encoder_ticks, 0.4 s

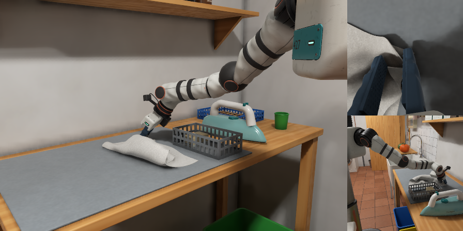R joints 28 43 43 45 -43 161, 488 -584 26, 58 -22 -79, -28 -96 7, 29. Torso joints 868. Camera 293 469 317, 8 -98 -20, -100 -8 -1
2363,2533,2539,2563,1557,3877,29,868

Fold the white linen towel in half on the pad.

2265,2602,2700,2589,1499,3889,38,868
